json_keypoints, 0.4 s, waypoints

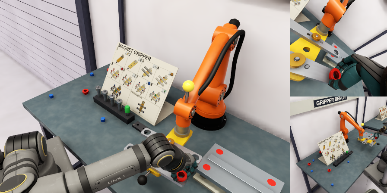R 446 -296 169, 0 0 -100, 100 0 0, 29, tips 13 16 104, 18 57 105, 4 57 105. Base. Camera 123 -597 782, 42 68 -60, 86 -52 1
{"arm": {"points": [446.5, -295.4, 289.5, 421.4, -295.8, 169.6, 470.6, -295.9, 169.4], "thumb": [13.3, 15.7, 104.5], "index": [18.3, 57.4, 105.0], "middle": [3.9, 57.5, 105.1]}, "base": [0.0, 0.0, 0.000]}

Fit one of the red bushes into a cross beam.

{"arm": {"points": [447.3, -295.4, 286.3, 431.1, -295.9, 166.4, 462.4, -295.9, 166.3], "thumb": [13.6, 27.4, 102.5], "index": [17.8, 50.8, 103.3], "middle": [4.1, 52.7, 103.5]}, "base": [0.1, 0.0, 0.000]}
